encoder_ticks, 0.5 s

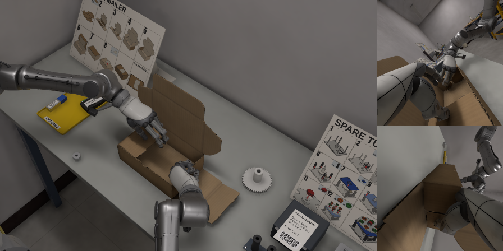R joints 16 28 -27 110 47 -38 -76, 671 -120 39, 85 13 -52, -6 99 15, 0, tips 17 41 133, 23 53 135, 6 55 135, -11 46 60. L joints 58 48 -60 100 105 -36 -43, 640 24 107, 11 -39 -91, -7 91 -40, 67, tips 12 -10 134, 26 -94 135, 7 -93 135, -11 -44 72. Torso joints 763. Base. Camera 61 -630 1202, 49 42 -76, 65 -76 0
2231,2364,1742,3299,2578,1615,1184,0,17,41,133,23,53,135,6,55,135,-11,46,60,2702,2589,1361,3189,3246,1641,1556,67,12,-10,134,26,-94,135,7,-93,135,-11,-44,72,763,0,0,2048

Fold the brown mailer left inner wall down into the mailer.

2218,2364,1731,3287,2584,1665,1136,0,21,73,118,21,36,128,5,42,126,-11,46,60,2703,2605,1378,3200,3260,1630,1553,59,13,-15,134,26,-88,135,7,-88,135,-11,-44,72,762,0,0,2048
